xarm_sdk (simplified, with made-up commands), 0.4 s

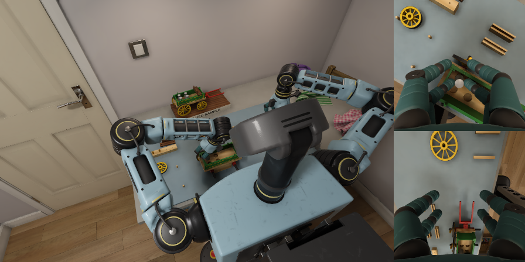R 402 -301 985, 0 0 -100, -100 -3 0, 64, tips 19 -40 131, 19 41 131, -19 40 131, -19 -40 131. L 399 44 929, 36 21 -91, 50 -87 0, 24, tips 19 20 131, 19 -20 131, -19 -15 129, -19 15 129. Base. Camera -100 190 1629, 66 -16 -74, -33 -94 -8
right.set_servo_cartesian([402.2, -301.4, 984.8, 179.8, 0.1, -88.5])
right.set_gripper_position(490)
right.move_thumb(19.0, -39.9, 130.7)
right.move_index(18.6, 40.7, 130.9)
right.move_middle(-18.6, 40.4, 131.1)
right.move_ring(-18.6, -39.9, 130.9)
left.set_servo_cartesian([398.8, 43.8, 929.1, 179.9, -24.9, 30.1])
left.set_gripper_position(181)
left.move_thumb(18.6, 20.0, 130.9)
left.move_index(18.6, -20.0, 131.0)
left.move_middle(-18.6, -15.2, 128.9)
left.move_ring(-18.6, 15.4, 128.8)
base.move(0.0, 0.0, 0.0)

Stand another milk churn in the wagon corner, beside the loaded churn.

right.set_servo_cartesian([402.2, -301.3, 984.8, 179.8, 0.0, -88.5])
right.set_gripper_position(489)
right.move_thumb(18.9, -40.7, 130.6)
right.move_index(18.6, 40.9, 130.9)
right.move_ring(-18.6, -40.6, 130.9)
left.set_servo_cartesian([398.4, 43.9, 945.7, 179.9, -24.9, 30.1])
left.move_thumb(18.6, 20.1, 130.9)
left.move_index(18.6, -20.3, 130.9)
left.move_middle(-18.6, -19.5, 130.9)
left.move_ring(-18.6, 19.5, 130.8)
base.move(-0.1, 0.2, 0.0)
